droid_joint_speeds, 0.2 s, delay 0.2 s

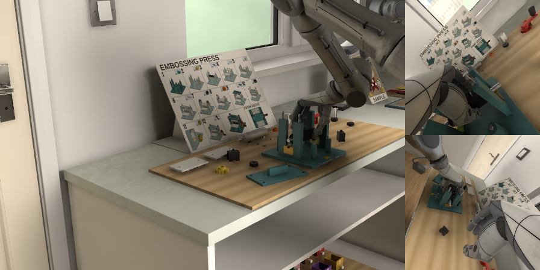R joints 69 85 -51 122 107 -60 -5, 566 -262 957, 0 0 -100, 50 86 0, 30, tips 15 27 134, 25 74 135, 7 74 135, -11 75 131. L joints 119 30 -122 131 46 -72 136, 555 -10 834, 18 11 -98, -98 3 -17, 25, tips 15 -31 134, 25 -71 135, 7 -72 136, -11 -71 132. Torso joints 555. Base. Camera -282 1229 1281, 69 -67 -29, -70 -71 -3

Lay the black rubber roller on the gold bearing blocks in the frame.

[-0.01, 0.01, 0.00, 0.00, 0.01, 0.00, -0.01, 0.71, 0.000, 0.000, 0.000, 0.000, 0.000, 0.000, 0.000, 0.000, 0.000, 0.000, 0.000, 0.000, -0.13, 0.08, -0.01, 0.03, -0.24, 0.00, 0.14, 0.91, 0.000, 0.000, 0.000, 0.000, 0.000, 0.000, 0.000, 0.000, 0.000, 0.000, 0.000, 0.000, 0.000, 0.000, 0.000, 0.00]
